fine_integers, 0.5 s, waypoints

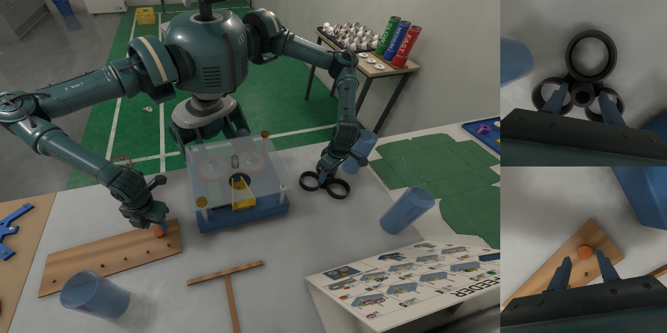R 315 -427 58, 0 0 -100, 77 63 0, 46. L 512 155 36, 0 0 -100, 2 -100 0, 58. Base. Camera 730 -407 693, -50 42 -76, 64 77 1
31462,-42722,5763,-13439,-28377,38,4640,51248,15451,3603,31406,243,18,5771,0,0,0

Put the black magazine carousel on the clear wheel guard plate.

31464,-42723,5761,-13440,-28376,39,4640,51254,15456,3607,31406,244,20,3030,8,5,2
